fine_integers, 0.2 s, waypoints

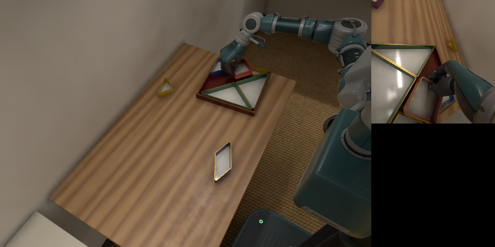R 525 -395 62, -9 -12 -99, 58 80 -15, 0, tips 16 40 124, 26 52 126, 6 53 125, -10 42 56, -22 42 51. Camera 167 436 908, 35 -47 -81, -83 -56 -3
52465,-39456,6206,-9603,-29325,2151,0,1562,3998,12397,2572,5192,12562,650,5257,12484,-1046,4246,5617,-2187,4161,5121

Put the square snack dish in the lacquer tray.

52507,-39450,5925,-9932,-29387,2229,0,1920,6993,10825,2122,3996,12058,495,3938,11772,-1021,4236,5623,-2147,4158,5119
